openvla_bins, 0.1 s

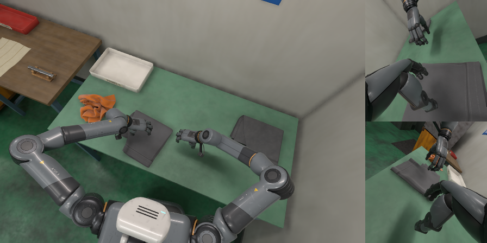R 18 122 1114, -8 43 90, -88 -45 14, 70, tips 17 3 123, 28 90 124, 6 90 125, -16 90 121. L -235 65 1122, -11 43 90, -98 12 -18, 70, tips 17 -3 123, 28 -90 125, 6 -90 124, -16 -90 121. Base. Camera 1162, 8 -44 -90

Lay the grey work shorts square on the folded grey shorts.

128 128 128 128 128 128 185 128 128 128 128 128 128 128 128 128 128 128 128 133 122 130 130 125 132 185 128 128 128 128 128 128 128 128 128 128 128 128 128 128 128
